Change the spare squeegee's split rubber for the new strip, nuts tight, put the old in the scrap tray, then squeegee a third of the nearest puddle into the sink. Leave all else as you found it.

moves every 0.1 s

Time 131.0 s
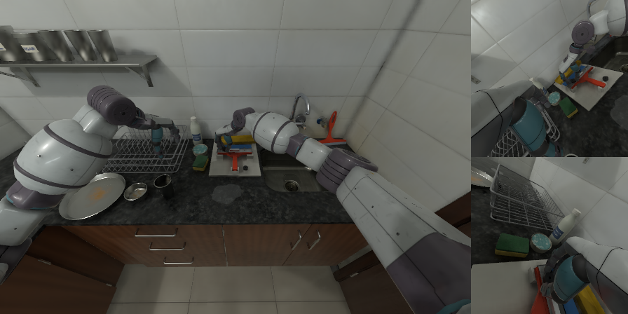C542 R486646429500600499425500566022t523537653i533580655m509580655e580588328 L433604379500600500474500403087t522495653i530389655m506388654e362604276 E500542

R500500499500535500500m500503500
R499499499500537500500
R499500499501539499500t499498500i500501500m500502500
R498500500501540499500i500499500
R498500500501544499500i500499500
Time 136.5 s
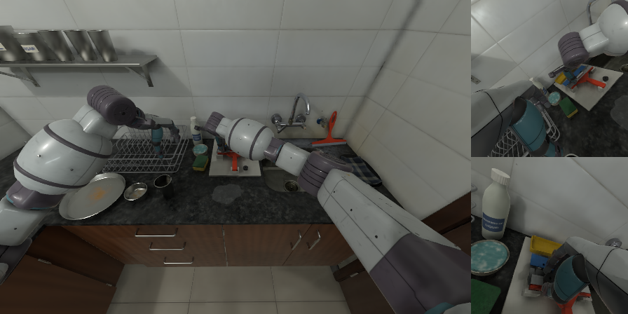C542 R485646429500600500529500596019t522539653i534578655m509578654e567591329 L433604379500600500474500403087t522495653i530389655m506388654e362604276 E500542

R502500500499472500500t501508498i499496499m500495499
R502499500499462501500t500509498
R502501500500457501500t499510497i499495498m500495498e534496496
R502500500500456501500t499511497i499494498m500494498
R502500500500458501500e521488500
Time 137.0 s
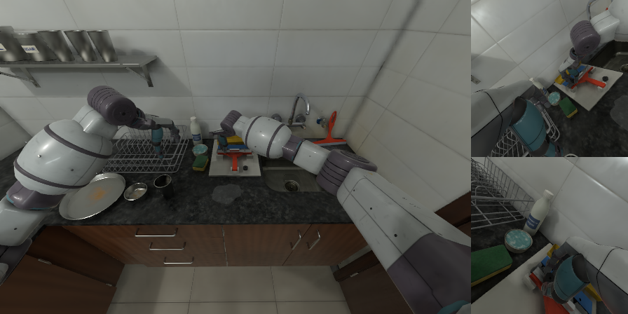C542 R485646429502600500462501593017t523540653i533578654m509578654e580589328 L433604379500600500474500403087t522495653i530389655m506388654e361604276 E500542

R501500501499462502500t499512497
R501500501499464502500
R500500501499465502500
R500500501500466502500t499510497m500495498
R500499500500478501500t500504499i500498499m500498499e490498503
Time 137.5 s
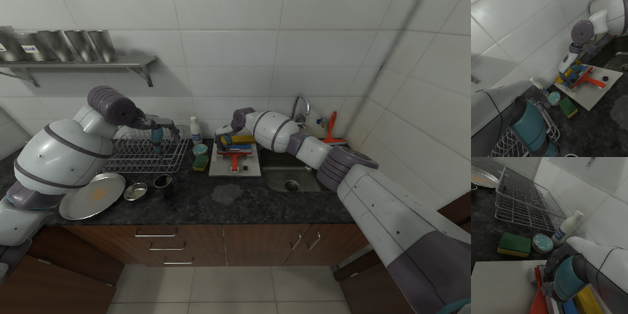C542 R486646429500600500416500554017t523540653i533578654m509578654e580586329 L433604379500600500474500403087t522495653i530389655m506388654e361604276 E500542

Rt500499500i500501500m500501500
R500499500499501500500
R500500500499504500500t500499500i500501500m500501500
R499500500500514500500i500501500m500501500e507504497
R499500500500526500500t500498500i500502500m500502500
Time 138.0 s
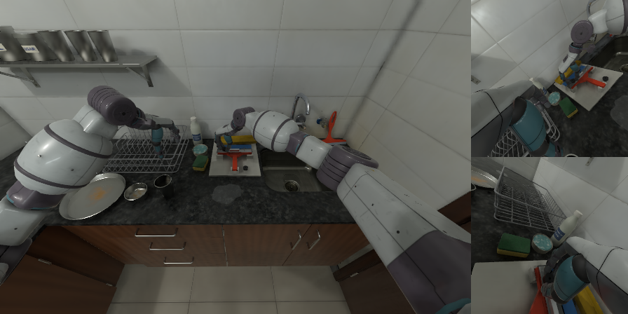C542 R486646429500600499419501559022t523538653i533580654m509580655e580586329 L433604379500600500474500403087t522495653i530389655m506388654e361604276 E500542

R499501499500533500500t500497500i500503500m500503500
R500499499501535500500i500502500
R500500499501537500500t500498500i500501500m500502500
R499501500501539500500t499498500
R498500500500541499500
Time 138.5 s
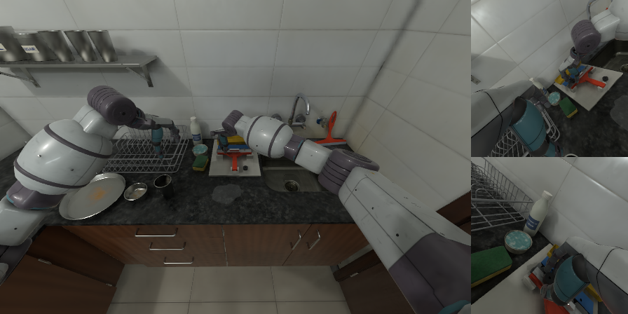C542 R485646429499600499476500597028t522534653i533582654m509583655e581588328 L433604379500600500474500403087t522495653i530389655m506388654e361604276 E500542

R498501500500547499500e468504505
R498500500500552498500t499501500i500501500m500499500
R499499500501539498500t500505500i500497500m500495500
R498500500501519498500t500505500
R501501500t500504500m500495500
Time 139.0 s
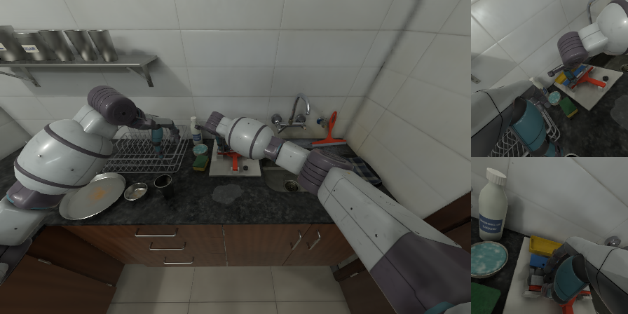C542 R485646429499600500535501594022t522537653i533580654m509579655e567590330 L433604379500600500474500403087t522495653i530389655m506388654e362604276 E500542

Rt500502500i500497500m500499499
Rt500500499i500501500m500499499
Rt500506499i500499500m500497499
Rt500510497i500497499m500495498
Rt500506499i500498500m500497499
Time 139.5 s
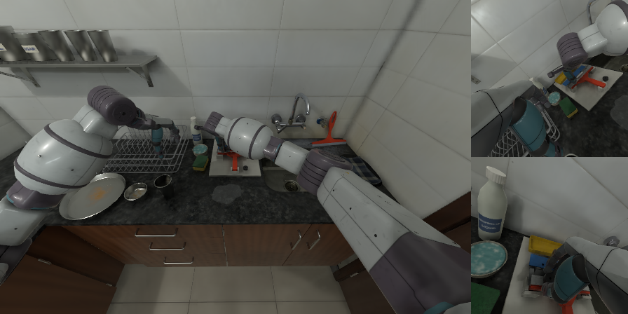C542 R485646429500600500535500594019t522539653i534579654m509578654e566590330 L433604379500600500474500403087t522495653i530389655m506388654e362604276 E500542

Rt500505499m500496499
R500500500500499500500t500506499i499498500m500495499
R500500500500491500500t500508498i499497499
R500500500500481500500m500495498e521497499
R502500500500469500500t500510498i500495499m500494498
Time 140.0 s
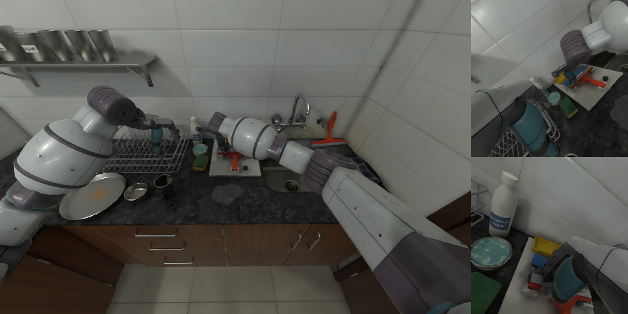C542 R485646429501600500518500598019t522539653i533579654m509578655e569589330 L433604379500600500474500403087t522495653i530389655m506388654e362604276 E500542

R502500500499461501500t500511497m500493498
R502499500499456501500t500513496i499494498e532495495
R502500500500455501500m499492497e527488498
R501499501500458502500
R501499501500462502500e509491501
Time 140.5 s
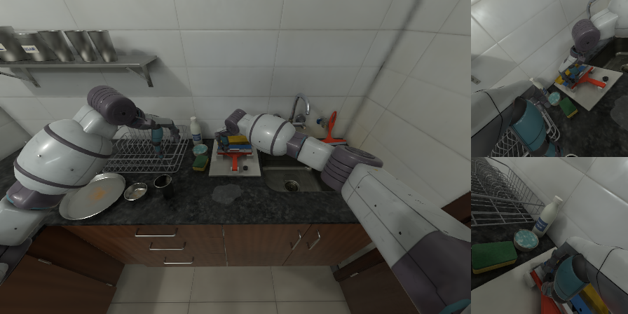C542 R486646429501600500447501585018t523540653i533578654m508577655e582585329 L433604379500600500474500403087t522495653i530389655m506388654e361604276 E500542

R500500501499464502500
R501499501499465501500
R500499501499469502500t499509498i500496499m500495498
R500499501500482502500t500503500i500499500m500499500
R499499500500495501500t500499500i500501500m500501500
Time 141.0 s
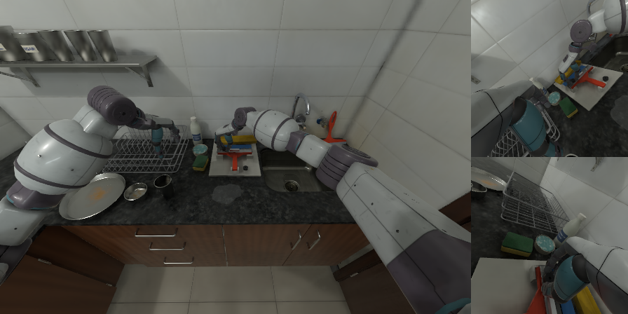C542 R486646429500600500414500552019t523539653i534579654m508578655e579585329 L433604379500600500474500403087t522495653i530389655m506388654e362604276 E500542

R500499499499502500500
R500500499499507500500i500501500m500501500
R499500499500518500500t500499500i500501500m500501500e507511495
R499500499500529500500t500497500i500503500m500503500e508516492
R499500499500535500500i500503500
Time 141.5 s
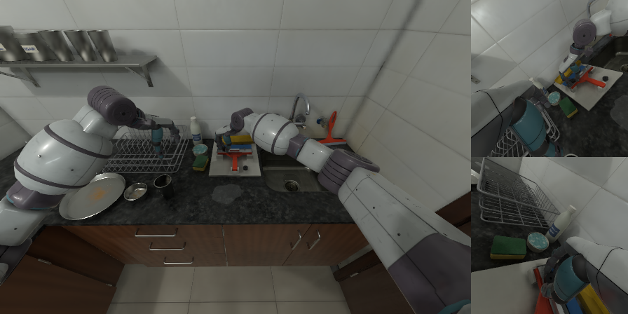C542 R486646429500600499433501575024t522536653i534581654m508581655e581588328 L433604379500600500474500403087t522495653i530389655m506388654e361604276 E500542

R500498500501538499500i500501500
R499500500501540499500t500498500m500502500
R499501500501541499500t499498500
R499500500501544499500i500501500
R499500500500551499500e462505506
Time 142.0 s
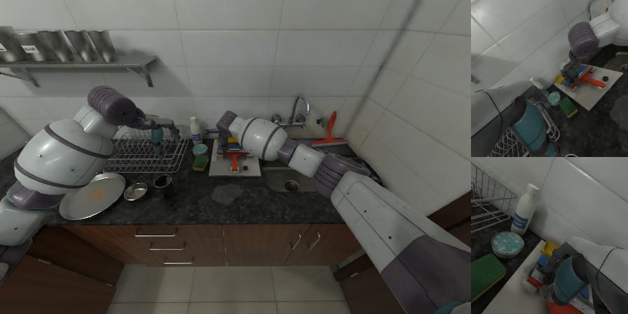C542 R485646429499600499500501600029t522534653i534582654m508583655e577592327 L433604379500600500474500403087t522495653i530389655m506388654e361604276 E500542

R499501499500548498500t500503500i500499500m501496499
R498500500501529498500t500505500i500497500m501494499
R499499500
Rt500504500i500496500m500501500
Rt500499500i500496500m500502500
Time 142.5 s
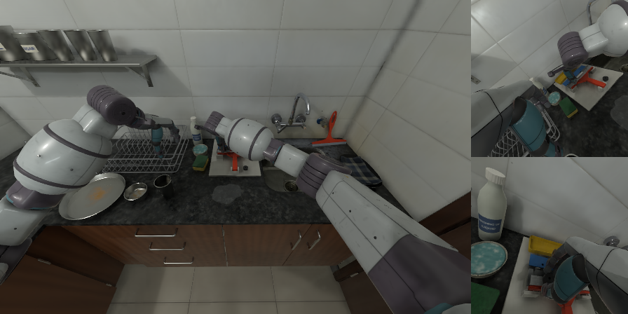C542 R485646429499600500535500594021t522538653i534579654m509580654e565593329 L433604379500600500474500403087t522495653i530389655m506388654e361604276 E500542

Rt500501500i500501500m500499500
Rt500505498i500499499m500496499
Rt500507498
Rm500497499
Rt500506499i499498500m499496499
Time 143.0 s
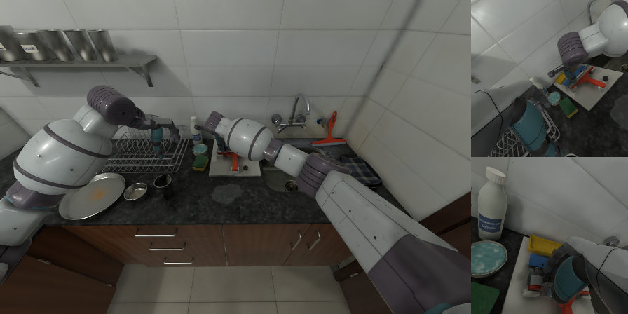C542 R485646428500600500535500594019t522539653i534579654m509579654e565593329 L433604379500600500474500403087t522495653i530389655m506388654e361604276 E500542

R500500500500496500500t500507499i499497500m499495499
R500500500500486500500t500508498
R500501500500475500500t501509498i500496499m500495498e524497498
R502501500500465500500t500510498i500495499m500494498
R502501500499459501500t500511497i499494498
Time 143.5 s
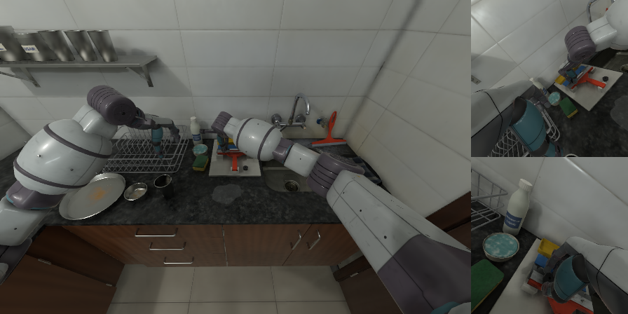C542 R485646429501600500497500600018t522540653i534578654m509577654e573592328 L433604379500600500474500403087t522495653i530389655m506388654e361604276 E500542

R502501501499456501500t500512496m500493497
R501501501500457501500i499494498e523489500
R501501501500460502500m500493498
R501500501499463502500m500494498e506489503
R501500501499464502500
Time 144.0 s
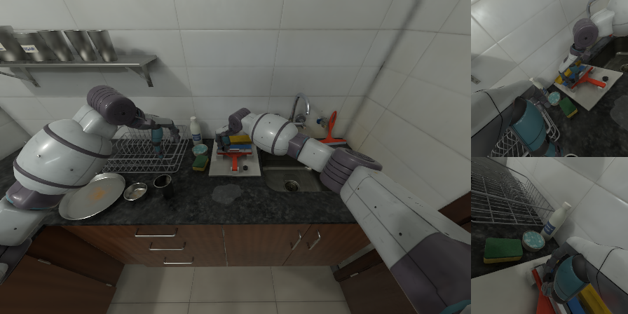C542 R486646429501600500432501574017t522540653i534578654m509577654e582587328 L433604379500600500474500403087t522495653i530389655m506388654e361604276 E500542

R501500501500465501500
R500500501500474501500
R500500500499487501500
R500500500
hold
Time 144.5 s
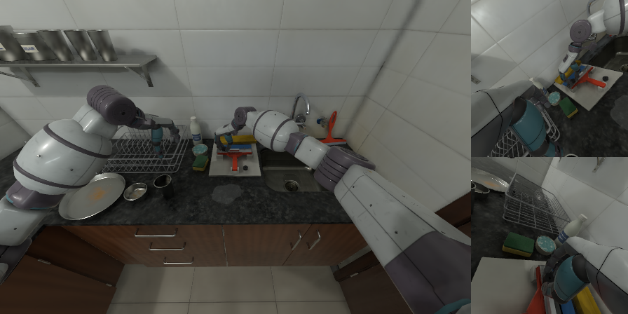C542 R486646429500600500414500550017t522540653i534578654m509577654e578587329 L433604379500600500474500403087t522495653i530389655m506388654e361604276 E500542

Rt499512497
R500500500500501500500t500506499i500498500m500497499
R501500500500502500500t500499500i500501500m500499500
R501500500500503500500m500501500
R501500500500504500500
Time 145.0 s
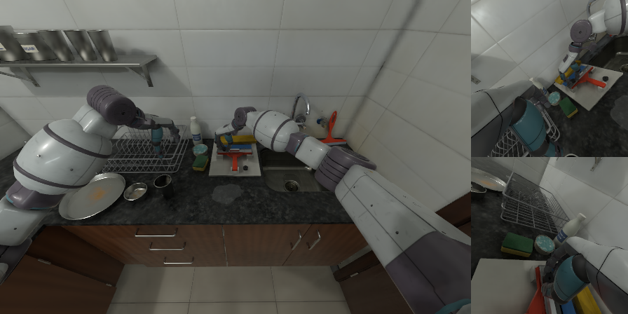C542 R486646429500600500415500553020t522538653i534579654m509578654e579587329 L433604379500600500474500403087t522495653i530389655m506388654e361604276 E500542

R500501500500512500500t500499500i500501500m500501500
R499501499500523499500i500502500m500502500e510504496
R499500499500532499500t500497500i500503500m500503500
R499500499501535500500m500503500
R499500500501538500500i500501500
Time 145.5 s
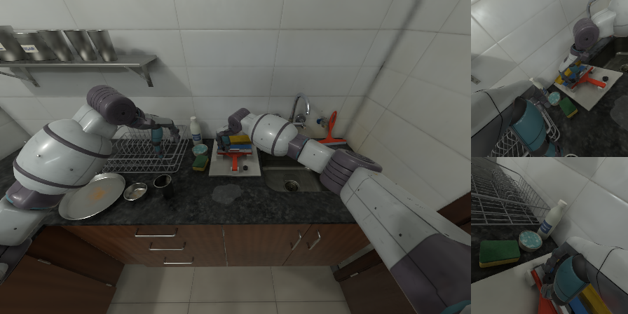C542 R486646429500600499448500586026t522535653i534582654m509582654e582588328 L433604379500600500474500403087t522495653i530389655m506388654e361604276 E500542

R499501499500540500500t500498500m500502500
R498500500500541499500
R499500500501547499500t499498500i500501500e470503504
R498500500501552498500t499500500m500499500
R499499499501541498500t499504500i500498500m500496500
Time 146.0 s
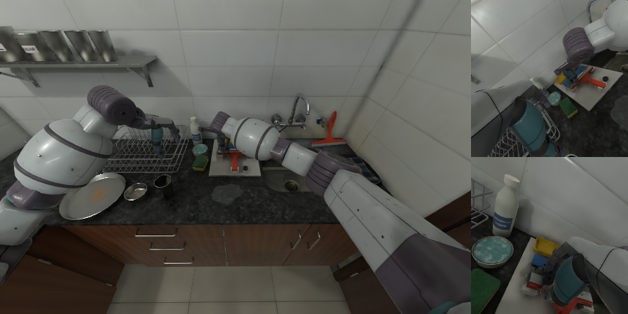C542 R485646429498600500526501597029t521534653i534583654m509583654e571591329 L433604379500600500474500403087t522495653i530389655m506388654e361604276 E500542

R499500499500520498500i500497500m500495500
R501501500m500495500
R501500500t500503501i500497501m500499500
Rt500498501i500497501m500501500
Rt500499500i500501500m500499500
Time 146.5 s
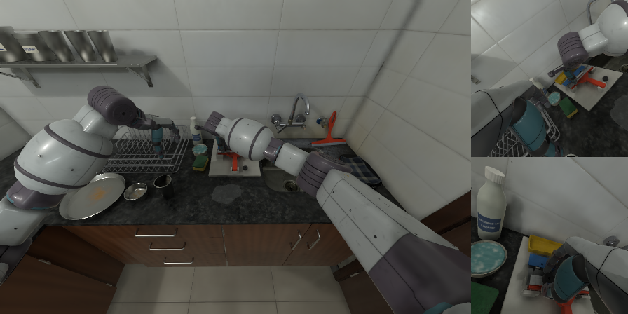C542 R485646429500600500535500594022t521537654i534579655m509579655e565592329 L433604379500600500474500403087t522495653i530389655m506388654e361604276 E500542

Rt501505498i499499499m500496499
Rt501509497i499497498m500494498
R500500500500493500500t501506499i499498500m500497499
R500500500500482500500t500505499i500498500m500497499e519498499
R501499500500470500500t500507498i500497499
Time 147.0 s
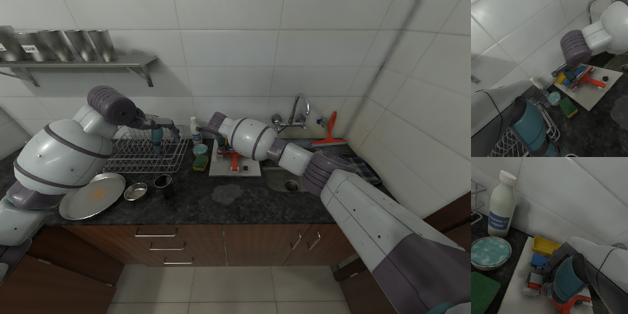C542 R485646429501600500519500598019t522538653i533580655m509577654e569591329 L433604379500600500474500403087t522495653i530389655m506388654e362604276 E500542

R501499500500461501500t500508498i500496499m500496499
R501499500500457501500t500509497i499495498m500495498e533494496
R502500500500456502500t500510497
R501500501499459502500t500511497i499494498m499494498e519487500
R501499501499462502500
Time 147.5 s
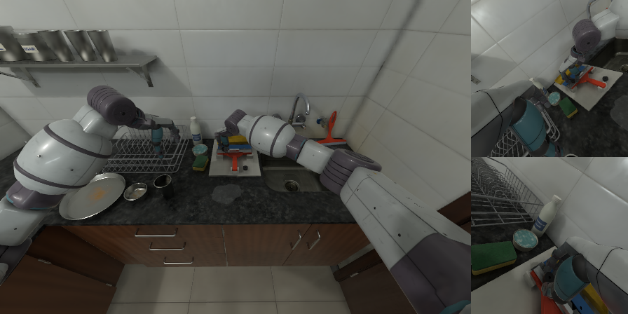C542 R486646429501600500449501586018t522539652i533579654m509576654e582588328 L433604379500600500474500403087t522495653i530389655m506388654e361604276 E500542

R501499501500465501500t499511497
R500500501500465501500m500495498
R500499501499467501500t499509498i499495499m500496498
R500499501499479502500t500503499i500498499m500498499
R500500501499493501500t501500500i500501500m500501500
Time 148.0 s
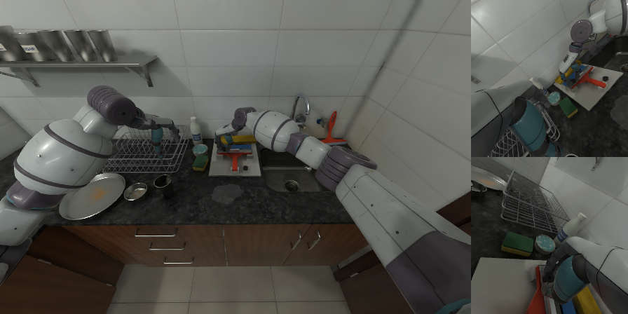C542 R486646429500600500414500552018t523539653i534579654m508576654e579587329 L433604379500600500474500403087t522495653i530389655m506388654e361604276 E500542

R500500500499502500500t500499500e501496501
R499500499500505500500i500501500m500501500e503497500
R499500499500515500500t500499500i500501500m500501500e508504497
R499500499500526500500t500498500i500503500m500503500
R499500499500534500500
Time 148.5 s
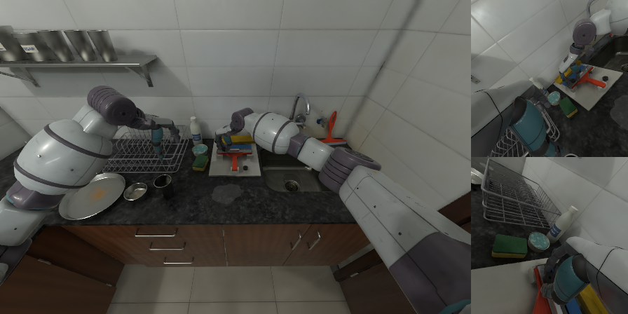C542 R486646428500600499431501572024t523536653i534582654m508579654e581587328 L433604379500600500474500403087t522495653i530389655m506388654e361604276 E500542

R499498500501536500500i500501500
R499499500501538500500t500498500m500503500
R499501499500539499500t499498500m500503500
R499501499500541499500t499498500e480504503
R499500500500547499500
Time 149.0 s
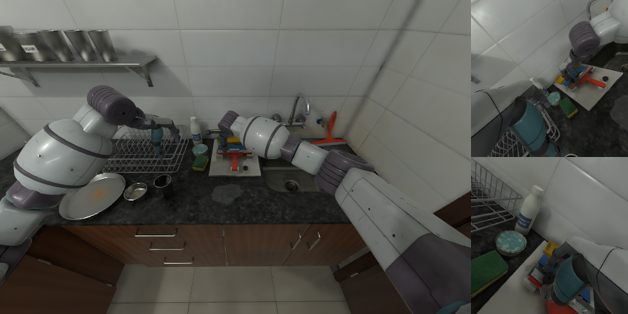C542 R486646428499600499493501600028t522534653i534583654m508583654e579589328 L433604379500600500474500403087t522495653i530389655m506388654e361604276 E500542

R499500500501552499500t499500500m501499500
R499500499501537498500t500504500i500497500m501496500
R499500499501516497500
R501499501500504498500m500496500
R501500500t500503500i500497500m500497500
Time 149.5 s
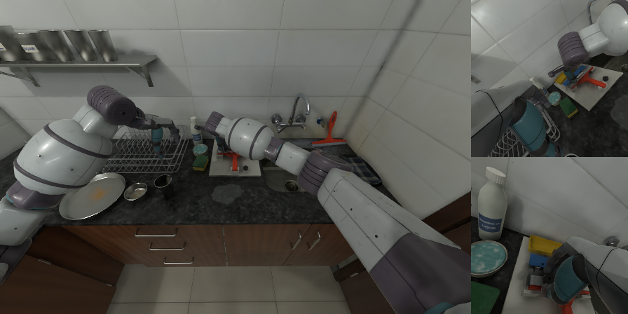C542 R485646428500600500535501594022t522537653i534580654m509578654e566591329 L433604379500600500474500403087t522495653i530389655m506388654e361604276 E500542

Rt500498500i500497500
hold
Rt500503499i499500500
R500500500500499500500t500510498i499498499m499496498e502497501
R500500500500495500500t501515497i499496499m499494498e506496501
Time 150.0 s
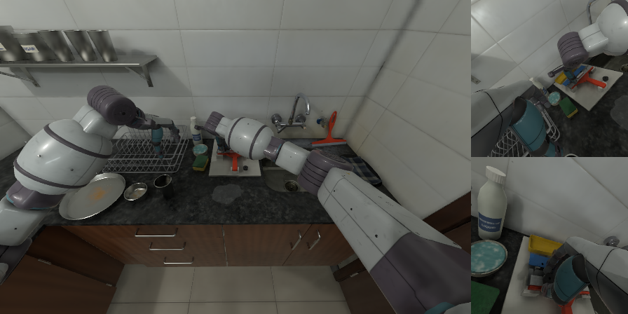C542 R485646428500600500534500594019t522538653i533578654m509577654e566591330 L433604379500600500474500403087t522495653i530389655m506388654e362604276 E500542

R500500500500489500500t501512497
R501500500500484500500t501511497i499494499m500493498
R501500500500480500500t500511497i499493498
R501500500500477501500
R501500500500477501500
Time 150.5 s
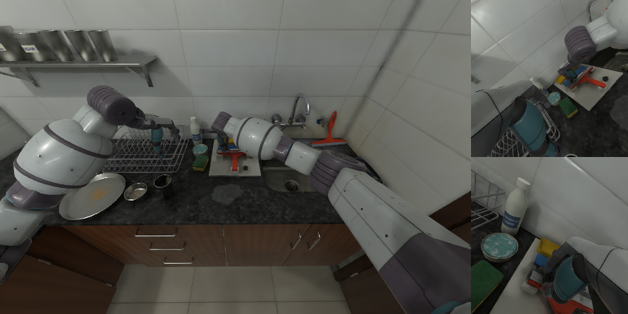C542 R485646428500600500502500600017t522539653i533578654m509576654e574590329 L433604379500600500474500403087t522495653i530389655m506388654e361604276 E500542

R501500500500477501500e519496498
R501500500500477501500
R501500501500478501500
R500500501500481501500t499510498i500495499m500495498
Rt500504499i500498499m500498499
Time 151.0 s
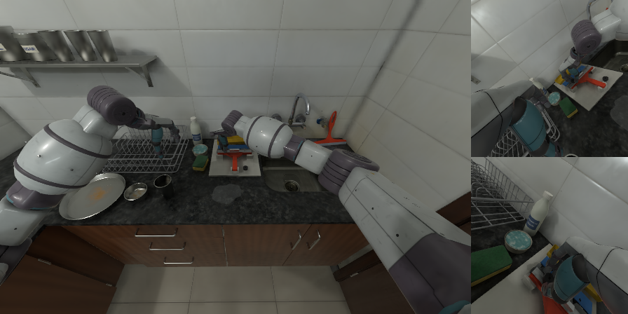C542 R486646429500600500467500594018t522539653i534578654m509576654e581588328 L433604379500600500474500403087t522495653i530389655m506388654e361604276 E500542

R500500500499498501500t501500500i500501500m500501500
R500500500499502500500t500499500
R500500500500505500500i500501500m500501500
R500500500500519500500t500499500i500501500m500501500
R499501500500535500500t500498500i500503500m500503500e479503503
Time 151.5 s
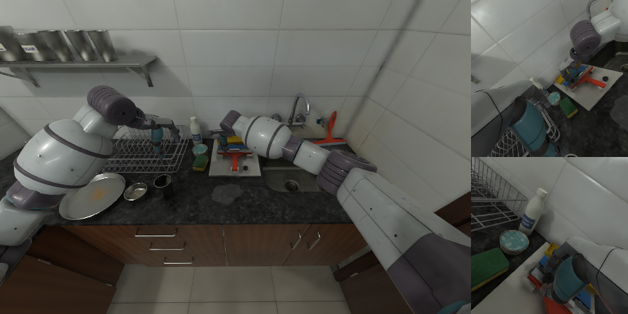C542 R486646429499600499484501599022t522537653i534580654m509578655e580589328 L433604379500600500474500403087t522495653i530389655m506388654e361604276 E500542

R498501500500545500500t500496500i499504500m500503500
R497500500501545499500t499501500i500500501m500498500
R498500499500531498500t499504500i500496500
R499499500500514498500
Rt500501500i500499500
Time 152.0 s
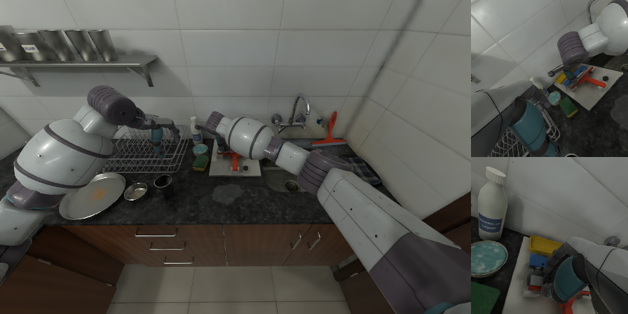C542 R486646429499600499535501594021t521537654i533579654m509578655e567591329 L433604379500600500474500403087t522495653i530389655m506388654e362604276 E500542

R501499500t501506498i500498499m500496498
Rt501511497i500496499m500494498
Rt501513496i499494498m499493497
Rt501511497i499495499
R500500500500499500500t500508498i499497499m499494498
